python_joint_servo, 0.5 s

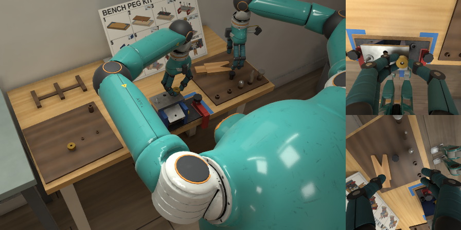R joints 77 68 -56 92 87 -92 -118, 515 -308 142, 0 0 -100, -93 38 0, 76, tips 0 -47 146, 12 46 147, -12 46 147. L joints 102 25 -79 75 -89 85 -20, 493 -45 127, 0 0 -100, -3 -100 0, 15, tips 0 16 145, 12 -17 146, -12 -15 146. Torso joints 461. Base. Camera -182 425 934, 54 -37 -75, -53 -85 3
right.servo_j([1.339, 1.194, -0.985, 1.605, 1.515, -1.609, -2.061])
right.gripper.move(0.076)
right.move_thumb(0.000, -0.047, 0.146)
right.move_index(0.012, 0.046, 0.147)
right.move_middle(-0.012, 0.046, 0.147)
left.servo_j([1.780, 0.428, -1.376, 1.316, -1.551, 1.477, -0.344])
left.gripper.move(0.015)
left.move_thumb(0.000, 0.016, 0.145)
left.move_index(0.012, -0.017, 0.146)
left.move_middle(-0.012, -0.015, 0.146)
torso.move(0.461)
base.move(0.000, 0.000, 0.000)

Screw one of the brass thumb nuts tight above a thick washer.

right.servo_j([1.338, 1.194, -0.985, 1.604, 1.515, -1.608, -2.062])
right.gripper.move(0.077)
left.servo_j([1.775, 0.433, -1.369, 1.324, -1.554, 1.476, -0.911])
left.gripper.move(0.000)
left.move_thumb(0.000, -0.004, 0.136)
left.move_index(0.012, 0.000, 0.139)
left.move_middle(-0.012, 0.001, 0.140)
